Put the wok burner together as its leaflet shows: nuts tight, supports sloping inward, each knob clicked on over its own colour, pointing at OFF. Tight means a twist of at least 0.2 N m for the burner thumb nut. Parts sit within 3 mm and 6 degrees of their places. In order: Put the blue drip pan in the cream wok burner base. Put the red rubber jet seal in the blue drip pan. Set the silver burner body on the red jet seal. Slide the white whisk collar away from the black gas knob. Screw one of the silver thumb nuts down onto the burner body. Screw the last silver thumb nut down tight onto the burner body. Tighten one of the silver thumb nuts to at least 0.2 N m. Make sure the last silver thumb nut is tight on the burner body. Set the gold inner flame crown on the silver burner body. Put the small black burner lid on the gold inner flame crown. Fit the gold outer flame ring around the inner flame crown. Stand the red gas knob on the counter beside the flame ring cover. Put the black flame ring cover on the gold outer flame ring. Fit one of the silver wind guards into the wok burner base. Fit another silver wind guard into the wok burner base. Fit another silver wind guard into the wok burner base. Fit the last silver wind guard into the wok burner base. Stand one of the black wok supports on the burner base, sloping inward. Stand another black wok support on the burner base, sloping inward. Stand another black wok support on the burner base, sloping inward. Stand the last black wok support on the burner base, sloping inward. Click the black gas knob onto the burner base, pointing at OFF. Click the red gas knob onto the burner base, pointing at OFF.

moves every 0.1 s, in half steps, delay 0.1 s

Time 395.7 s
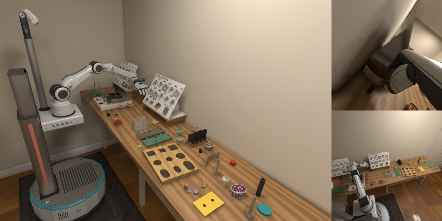C525 R459671682528592473557461428009t521544676i522588678m509562606r486557594l470555585e351592647

R505510493
R505510493
R503510493
R503510495500502500500
R501512496
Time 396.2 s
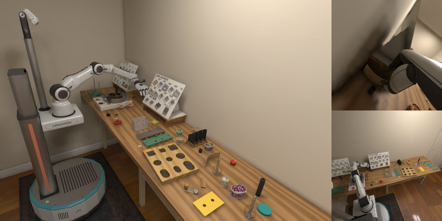C525 R460674681528592472556461427009t521544676i522588678m509562606r486557594l470555585e353594647

R503512493
R503510493
R501510496
R499512496
R499512496
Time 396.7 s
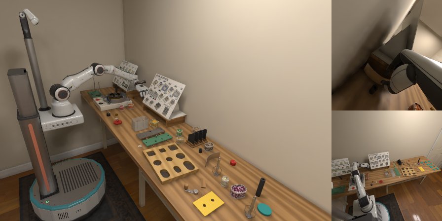C525 R461677680528592472556461427009t521544676i522588678m509562606r486557594l470555585e354596648

R499512496
R500510498
R500512498
R500512498
R499508496
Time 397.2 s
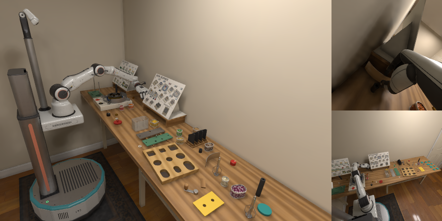C525 R461680680528592472556461427009t521544676i522588678m509562606r486557594l470555585e354597648

hold
R500502498
hold
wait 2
Rt500502500i500498500
Rt500505500i501496500
